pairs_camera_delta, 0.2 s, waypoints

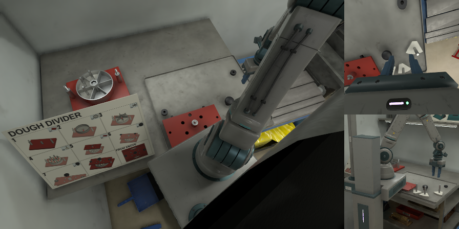R 336 -151 824, -3 43 90, 99 -14 10, 37. Base. Camera 809, 2 -43 -90

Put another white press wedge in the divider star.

position x=+49 y=+11 z=+9 rotation rx=+0.3 ry=+0.6 rz=+0.3 grip=-3 | base forward=+0 left=+0 turn_left=+0.0
